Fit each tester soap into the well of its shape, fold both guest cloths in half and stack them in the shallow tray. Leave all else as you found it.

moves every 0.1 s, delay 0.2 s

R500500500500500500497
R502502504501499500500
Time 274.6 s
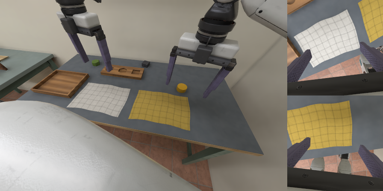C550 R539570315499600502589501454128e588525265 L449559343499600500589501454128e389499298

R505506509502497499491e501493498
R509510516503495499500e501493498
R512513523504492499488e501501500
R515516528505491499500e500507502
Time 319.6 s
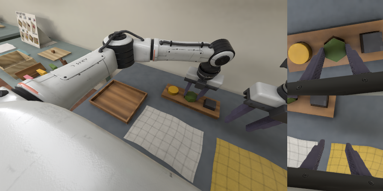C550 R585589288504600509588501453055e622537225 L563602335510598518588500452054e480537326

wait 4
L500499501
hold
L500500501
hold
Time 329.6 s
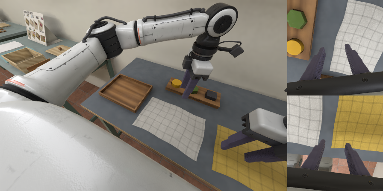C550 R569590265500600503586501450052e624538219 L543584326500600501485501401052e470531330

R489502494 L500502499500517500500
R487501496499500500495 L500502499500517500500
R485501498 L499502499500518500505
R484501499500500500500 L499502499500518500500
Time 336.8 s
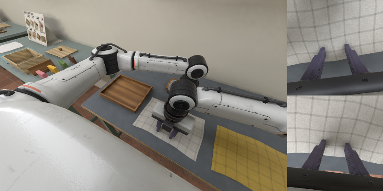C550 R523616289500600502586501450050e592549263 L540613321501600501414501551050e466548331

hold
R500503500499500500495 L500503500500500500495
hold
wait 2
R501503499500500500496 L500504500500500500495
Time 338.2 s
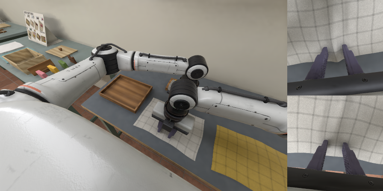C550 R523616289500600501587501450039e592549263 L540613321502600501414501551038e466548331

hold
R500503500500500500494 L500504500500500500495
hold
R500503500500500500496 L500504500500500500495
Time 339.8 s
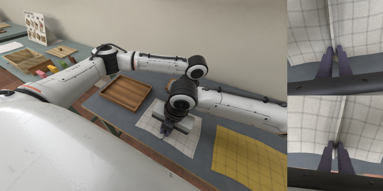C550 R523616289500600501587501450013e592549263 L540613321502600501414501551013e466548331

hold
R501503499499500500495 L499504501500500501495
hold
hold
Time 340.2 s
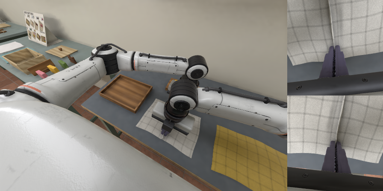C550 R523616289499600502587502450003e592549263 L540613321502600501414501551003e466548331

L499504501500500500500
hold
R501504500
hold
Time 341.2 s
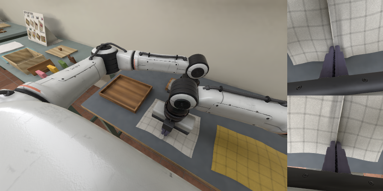C550 R523614289500600501587501450002e592548263 L540611321501600501414501551002e466547331

R500480500 L500479500
R499479500 L500479501
R499479500 L500480500
R500479500 L501479500
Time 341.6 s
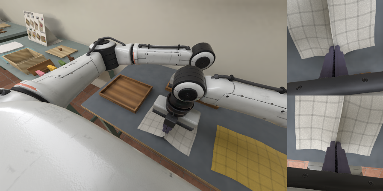C550 R523606289499600502587501450002e592544264 L540602321502600501414501551002e466543331

R500479500 L501479500
R500480500 L501480500
R500480500 L501480500
R500480500e499479500 L500480500
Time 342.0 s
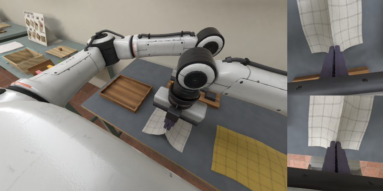C550 R522596289499600502587501450002e591539264 L540593321501600501414501551002e466539331

R500479500e501472498 L500479500
R500479500e500478498 L500479500
R500480500 L500480500e500486499
R500480500 L500479500e500481498
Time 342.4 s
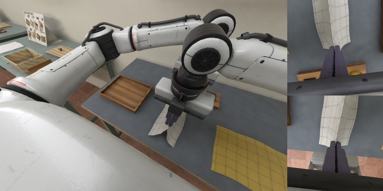C550 R523587289500600502587501450002e591531264 L540584321501600501414501551002e467535331

R500479500e498481498 L500479500e500478497
R500480500e498475496 L500481500e500482497
R500482500e498480496 L500482500e501487498
R499486500 L500486500e501490498
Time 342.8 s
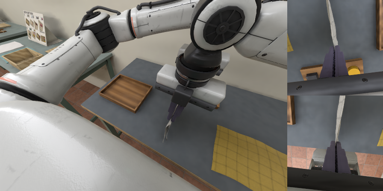C550 R523578289500600501587501450002e590524263 L540575321501600501414501551002e467527330

R500489501 L501489500e500489498
R500495500 L500494500
hold
hold
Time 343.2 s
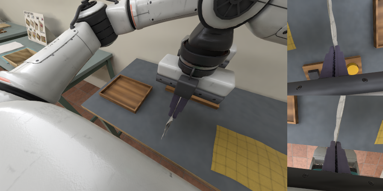C550 R522573289499600501587501450002e590518262 L540569321501600501414501551002e468522329

hold
hold
hold
hold
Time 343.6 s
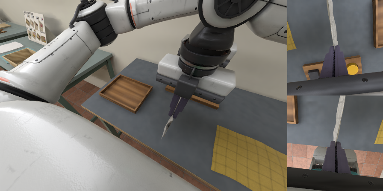C550 R522573289500600501587501450002e590518262 L540569321501600501414501551002e468521329

hold
hold
hold
hold
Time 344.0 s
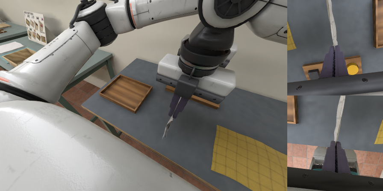C550 R522573289500600501587501450002e590518262 L540569321501600501414501551002e468521329

hold
hold
hold
hold
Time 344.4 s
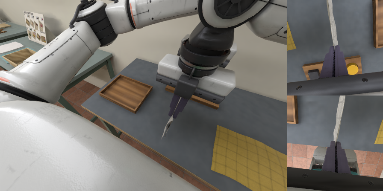C550 R522573289500600501587501450002e590518262 L540569321501600501414501551002e468521329

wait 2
B500500502
B500500510
B500500523
R499500501 L499500501 B500500536
B500500547
R499500500 B500500556
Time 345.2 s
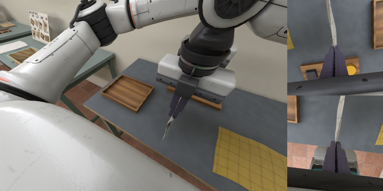C550 R522573289499600501587501450002e590518262 L540569321501600501414500551002e467521329

B500500564
L499500500 B500500570
R499500500 B500500574
B500500576
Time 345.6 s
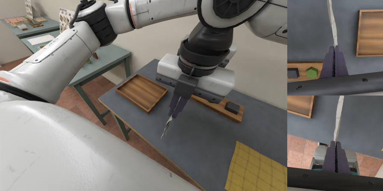C550 R522573289500600501586501450002e589518262 L540569321501600501414501551002e467521329

B500500575
B500500572
B500500566
B500500559
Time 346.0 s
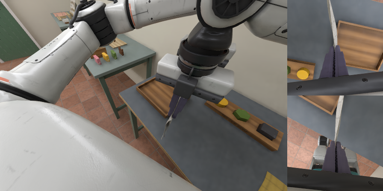C550 R522573289500600501586501450002e589518263 L539569321502600501414501551002e467521329

B500500550
L501500500 B500500540
B500500528
R501500500 B500500516
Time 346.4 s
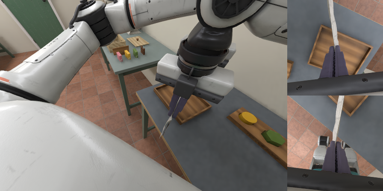C550 R522573289500600501586501450002e589518262 L539569321502600501414501551002e467521329

R501500499 L501500500
R501500499
hold
hold
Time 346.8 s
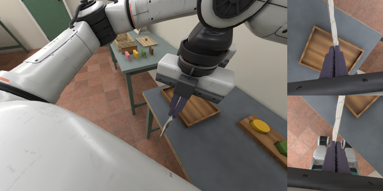C550 R522573289500600501586501450002e590518262 L540569321501600501414501551002e467521329

L500500500
hold
hold
hold
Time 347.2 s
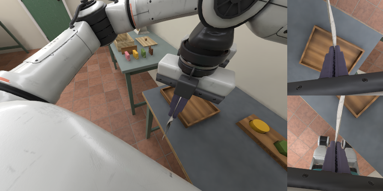C550 R522573289500600501586501450002e590518262 L540569321501600501414501551002e468521329

hold
hold
hold
hold
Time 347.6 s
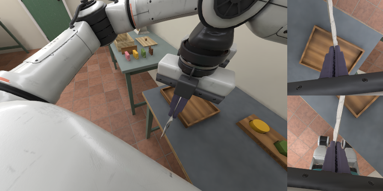C550 R522573289500600501586501450002e590518262 L540569321501600501414501551002e468521329

hold
hold
hold
hold
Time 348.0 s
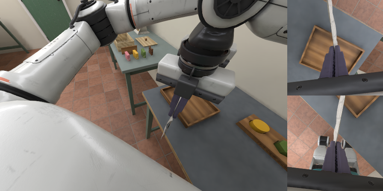C550 R522573289500600501586501450002e590518262 L540569321501600501414501551002e468521329

hold
hold
hold
hold
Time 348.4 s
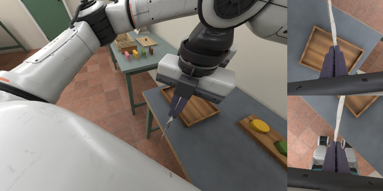C550 R522573289500600501586501450002e590518262 L540569321501600501414501551002e468521329

hold
hold
hold
hold
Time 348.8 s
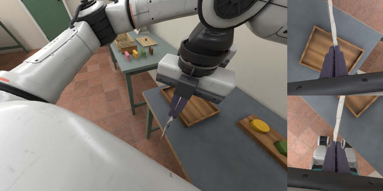C550 R522573289500600501586501450002e590518262 L540569321501600501414501551002e468521329

hold
R502499502e499504499 L500500503
R505499504500500499500e500503498 L501499506499499500500e500499498
R507498506500498499500e501498498 L502498509499497499500e499493498
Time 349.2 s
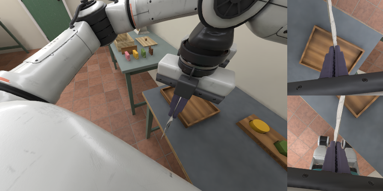C550 R523572289500600501586501450002e590518262 L540569321501600501414501551002e468521329

R509498507499494499500e502493497 L503497511499495499500e498491499
R512499509499492498500e502491496 L504499514499492498500
R514498512499491498500e502494496 L506499516499491498500
R516498512499490498500e502498498 L506498517500490498500
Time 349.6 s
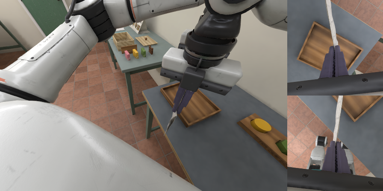C550 R526570292501600500589499455002e590516262 L541567326502600499411502546002e467518329

R517499512499490498500e502495497 L506498517500490498500
R517499512500491497500e501490495 L506498517500491497500
R517499512500491497500e500493496 L506500516500491497500
R518499512499490497500e501497498 L507499516500490497500
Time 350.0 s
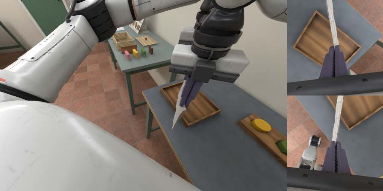C550 R533569297504600499595496468002e591513260 L543566333506600499405506532002e467518328

R519499512499490497500e501494498 L509499515500490497500
R519500512500491497500e500491496 L509500515499491497500
R519500512500491497500e500494496 L508500515499491496500
R520500512500491496500 L509500514500490496500
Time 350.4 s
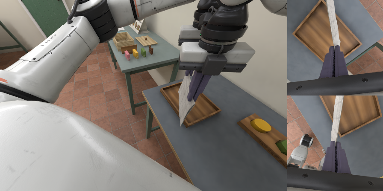C550 R542569303509600499598491482002e591511259 L546566339510599499402510518002e468518328

R521499512500491496500 L509499514501490496500
R521500511500491496500 L510500512500491497500
R521500511500491496500 L510500512500491497500
R521500511500491496500 L511501512501491496500
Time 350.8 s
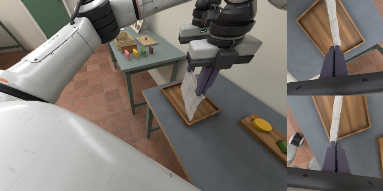C550 R551568309513599501599487496002e592509257 L549565345516599500401516504002e470519328

R522500512500491496500 L511501512501491496500
R522501512500491496500 L512501512500491496500
R523502512500491496500 L512501511500491496500
R524503512501491495500 L513502511501491495500
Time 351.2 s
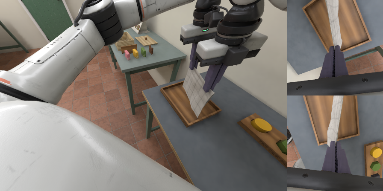C550 R560568314519598503598481509002e593510257 L554566350520598503403521491002e472520327

R524503512501491495500 L513503511502491495500
R524503513501491495500e504499496 L514503511502491495500
R525503513501491495500 L515504511501491495500
R525503512502492495500 L515505511501492495500
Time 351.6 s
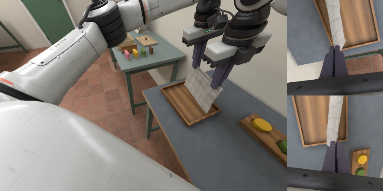C550 R571569320525597506594475522002e595511256 L560567355526596507406527478002e474521326

R525504512502492495500 L516505510502492495500
R522504511502492496500 L514504509502492495500
R519504509501494496500 L511503507502494496500
R514503506501496497500 L508502505501495497500
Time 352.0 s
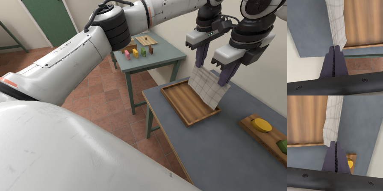C550 R581571326530595512588467534002e597512255 L566569359532594512412534467002e477523325

R510501504501497498500 L506502504
R505500502 L503501502501498499500
hold
R500500500
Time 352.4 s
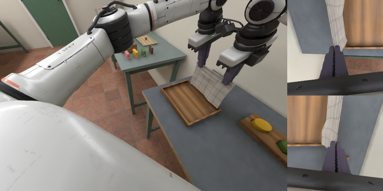C550 R587572328533593515585464538002e599513253 L569570361535593515415538463002e479524325

hold
hold
hold
hold
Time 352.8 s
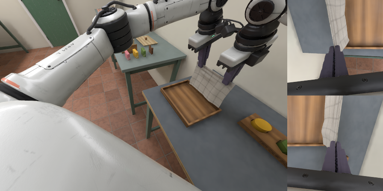C550 R587572328533593515585464538002e599513253 L569570360535592516416539462002e479524325

hold
hold
hold
hold
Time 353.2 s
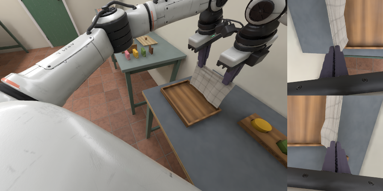C550 R587572328533593515585464538002e599513253 L569570360535592516416538462002e479524325

hold
hold
hold
R499503500500499499500 L500502501
R498505500 L499504501
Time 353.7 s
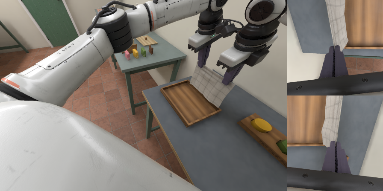C550 R587572328533593515585464538002e599513253 L569570361535592516416538462002e479524325

R497508501501499498500 L498506501500500499500
R496509501501500497500 L496508501500500498500
R494510500501500497500 L495510500501500497500
R493511500501500497500 L494510499501500497500
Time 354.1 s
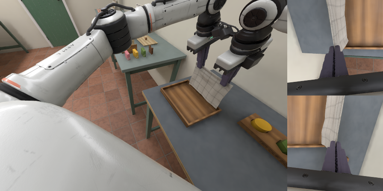C550 R586574329535592517584462539002e599514254 L569572361536592516416539462002e478525326

R493511499501500497500 L493510498501500497500
R492510498501500497500e496499503 L493510498501501497500
R492508497501500497500 L491509497501501497500
R491506496501500498500 L490508495501500497500
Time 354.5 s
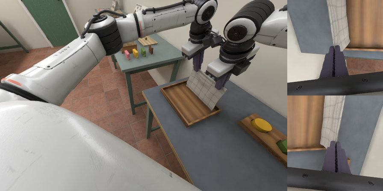C550 R583579328539590518582457538002e598516256 L566577360540590518418544463002e470528329

R490507496501500498500 L489507495
R489507495501500498500 L489506495501500498500e482501505
R488506495501500498500 L489506496
R489506495501500498500 L488506496500500498500
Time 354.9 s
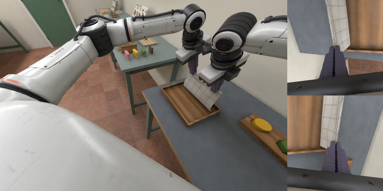C550 R579582327542589519580454537002e596515257 L561580359543588519419547464002e462531332

R489508495500500498500 L489507496500500498500
R490508496500500498500 L490508496500500498500
R490508496501500498500 L490508496501500498500
R491508496501500498500 L490508496501500498500
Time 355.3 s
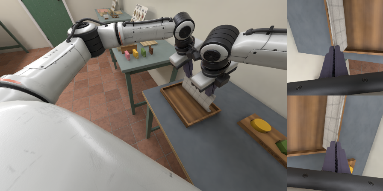C550 R574585325545587520579451536002e594516259 L557584357546586520421550465002e454533334

R492508496 L492508497
R493507497500500499500 L494507498500500499500
R496505498 L495505498
R497504499 L497504498
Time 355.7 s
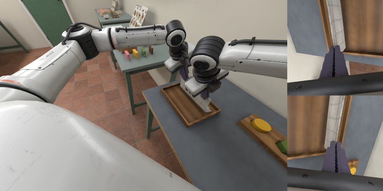C550 R570589323547586521578448536002e592518261 L553587355548585521422552465002e448535335

hold
hold
hold
hold
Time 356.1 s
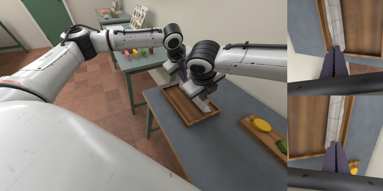C550 R569590323547586521578448536002e591519262 L552589354548585521422553465002e446536335

hold
R499501499501501499500 L498501500500501499500
R497503499501502499500 L497503499
R495504498 L495505498501500498500
R495505498500500499500 L494506498
R493507497 L493507497
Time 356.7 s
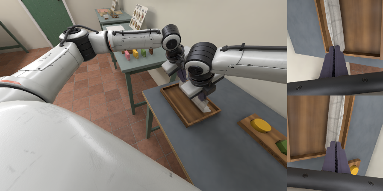C550 R568591322548585521578447534002e590519262 L551589354549584521423554466002e445537335

R492509497501500499500 L491509497500500499500
R492510497501500498500 L491510497
R491510497 L491510497500499499500
R492510496500499499500 L492510497501499499500
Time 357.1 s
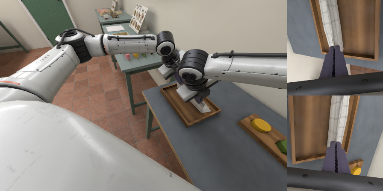C550 R565594321549584522577446534002e589520264 L547593353551583522424555466002e441539335

R492511496 L492510496501500499500
R492511497500500499500 L492510496500500499500
R492510497 L492510497500500499500e490502499
R493510497501500499500 L492510497
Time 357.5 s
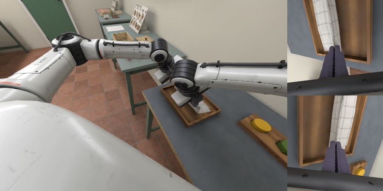C550 R562599320551583523576445534002e586523266 L544597351552582523425557466002e436541335

R493511497 L492510497500500499500
R493511497e493503504 L492511497
R492510497 L493511497
R493509497 L493510497
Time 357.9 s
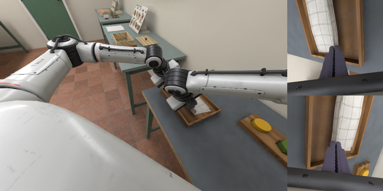C550 R559603318552582523575443533002e583525268 L540602350553582523426558466002e432542334

R495508498 L494508498
R496506498 L496506498
R496504499 L497504499
hold
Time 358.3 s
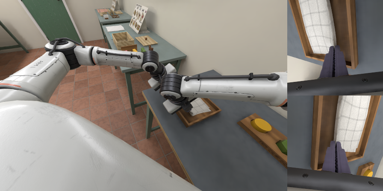C550 R556607317552582523575443533002e581527269 L538605349553582523426558466002e429544333

R500500500
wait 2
R498499499 L499501498501500500500
R496499498499500499514 L497502497501500500515
R497499498499500499510 L497501498501500500510
